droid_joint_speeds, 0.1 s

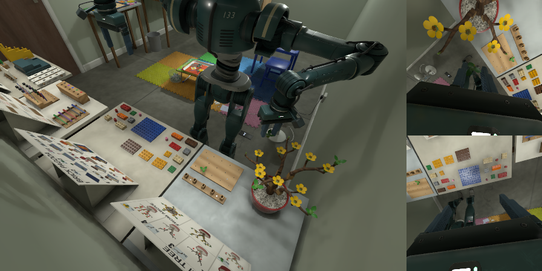R joints -24 138 32 108 -49 77 -143, 408 -266 455, 0 0 -100, 0 -100 0, 110. L joints 59 88 -63 124 88 -87 77, 332 377 276, 0 -1 -100, 66 -75 1, 31. Torso joints 491. Base. Camera 839 421 779, -54 -36 -76, -56 83 1

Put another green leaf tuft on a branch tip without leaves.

[-0.01, 0.00, 0.00, -0.01, 0.00, 0.00, 0.00, 0.00, -0.02, 0.66, 0.01, -0.02, 0.27, 0.15, -0.60, 0.75, 0.000, 0.000, 0.000, 0.00]
